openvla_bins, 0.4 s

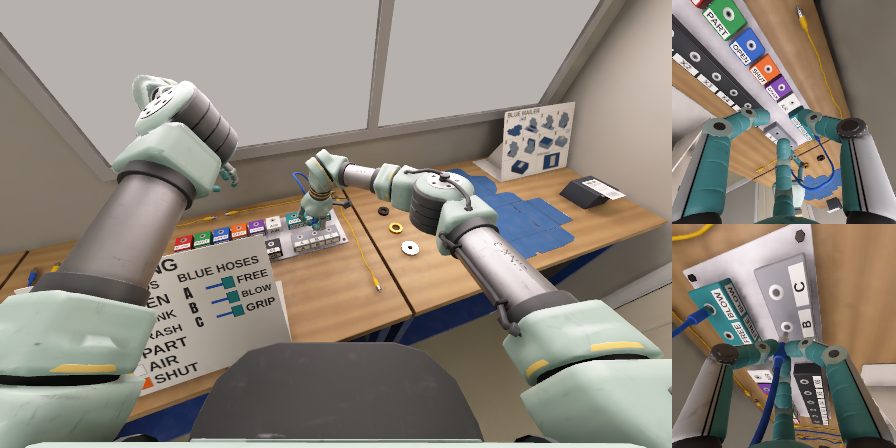R -75 -2 741, -19 56 81, -46 68 -58, 7, tips 0 -15 143, 9 4 142, -9 5 143. L -328 -123 659, 16 59 79, -27 -75 61, 37, tips 0 27 147, 23 -13 146, -23 -14 147. Base. Head 0 46. Camera 625, 0 -69 -72

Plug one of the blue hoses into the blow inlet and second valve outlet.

128 132 133 126 134 125 30 128 128 128 128 128 128 128 128 128 128 128 128 128 128 128 67 128 128 128 128 128 128 128 128 128 128 128 128 128 128
